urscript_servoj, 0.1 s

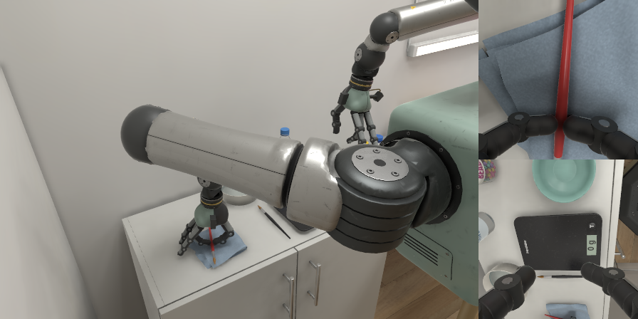R joints 131 38 -123 115 -61 20 -13, 519 -161 1054, 14 14 -98, -99 2 -14, 40, tips 0 -29 145, 23 103 129, 0 28 146, -23 102 129. L joints 99 37 -127 95 -61 0 -144, 548 283 815, 5 9 -99, -34 -94 -10, 3, tips 0 13 129, 23 -82 143, 0 -8 131, -23 -86 141. Torso joints 728. Camera -175 542 1510, 78 -39 -49, -48 -88 -5
servoj([2.2851, 0.6675, -2.1465, 2.0130, -1.0592, 0.3478, -0.2286]) # right
rq_move(175) # right
set_thumb([0.000, -0.029, 0.145]) # right
set_index([0.023, 0.103, 0.129]) # right
set_middle([0.000, 0.028, 0.146]) # right
set_ring([-0.023, 0.102, 0.129]) # right
servoj([1.7345, 0.6538, -2.2219, 1.6504, -1.0598, -0.0043, -2.5102]) # left
rq_move(248) # left
set_thumb([0.000, 0.013, 0.129]) # left
set_index([0.023, -0.082, 0.143]) # left
set_middle([0.000, -0.008, 0.131]) # left
set_ring([-0.023, -0.086, 0.141]) # left
set_torso([0.728])

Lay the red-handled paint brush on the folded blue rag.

rq_move(176) # right
set_ring([-0.023, 0.103, 0.129]) # right
rq_move(244) # left
set_thumb([0.000, 0.014, 0.129]) # left
set_middle([0.000, -0.009, 0.131]) # left
set_ring([-0.023, -0.086, 0.142]) # left
